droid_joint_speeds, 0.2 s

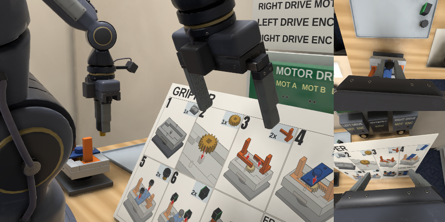R joints -4 -14 3 130 -30 44 22, 352 -240 272, 42 0 -91, -1 -100 0, 110. L joints 0 23 0 115 -29 46 16, 402 230 135, 0 0 -100, -9 -100 0, 24. Torso joints 532. Base. Camera -29 -571 379, 61 76 -22, 79 -62 1

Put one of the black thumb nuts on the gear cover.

[0.00, 0.00, 0.00, 0.00, 0.00, 0.00, 0.00, 0.00, 0.06, -0.04, -0.07, 0.27, -0.08, -0.26, 0.03, 1.00, 0.000, 0.000, 0.000, 0.00]
